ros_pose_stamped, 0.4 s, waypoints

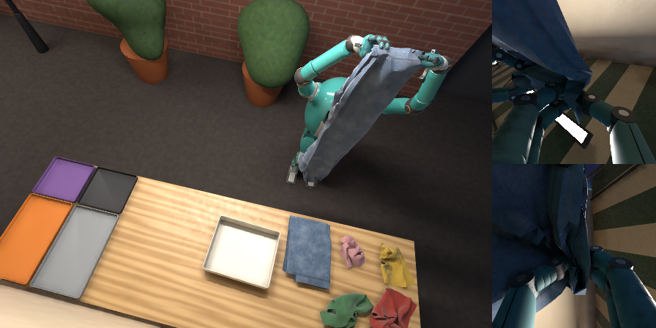R 407 -84 1837, 81 25 53, -55 0 83, 1, tips 0 -9 143, 12 10 148, -12 10 149. L 410 53 1837, 55 -71 44, 55 70 45, 0, tips 0 7 144, 12 -8 146, -12 -4 146. Base. Camera 1358 -437 2483, -48 -5 -87, -21 98 5
right_pose: {position: {x: 0.4069, y: -0.0836, z: 1.8365}, orientation: {x: 0.253, y: 0.412, z: 0.660, w: 0.575}}
right_gripper: {position: 0.0012}
right_thumb: {thumb_x: 0.0000, thumb_y: -0.0086, thumb_z: 0.1428}
right_index: {index_x: 0.0115, index_y: 0.0095, index_z: 0.1484}
right_middle: {middle_x: -0.0115, middle_y: 0.0099, middle_z: 0.1490}
left_pose: {position: {x: 0.4100, y: 0.0525, z: 1.8372}, orientation: {x: 0.347, y: 0.397, z: -0.166, w: 0.833}}
left_gripper: {position: 0.0000}
left_thumb: {thumb_x: 0.0000, thumb_y: 0.0075, thumb_z: 0.1439}
left_index: {index_x: 0.0115, index_y: -0.0078, index_z: 0.1458}
left_middle: {middle_x: -0.0115, middle_y: -0.0044, middle_z: 0.1459}
base: {forward: 0.0000, left: 0.0000, turn_left: 0.000}

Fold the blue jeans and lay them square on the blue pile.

right_pose: {position: {x: 0.4454, y: -0.0811, z: 1.7574}, orientation: {x: 0.318, y: 0.466, z: 0.632, w: 0.531}}
right_gripper: {position: 0.0000}
right_thumb: {thumb_x: 0.0000, thumb_y: 0.0135, thumb_z: 0.1315}
right_index: {index_x: 0.0115, index_y: -0.0137, index_z: 0.1353}
right_middle: {middle_x: -0.0115, middle_y: -0.0147, middle_z: 0.1356}
left_pose: {position: {x: 0.4491, y: 0.0567, z: 1.7581}, orientation: {x: 0.337, y: 0.459, z: -0.193, w: 0.799}}
left_thumb: {thumb_x: 0.0000, thumb_y: -0.0148, thumb_z: 0.1308}
left_index: {index_x: 0.0115, index_y: 0.0102, index_z: 0.1367}
left_middle: {middle_x: -0.0115, middle_y: 0.0143, middle_z: 0.1356}
base: {forward: 0.0000, left: 0.0003, turn_left: 0.000}
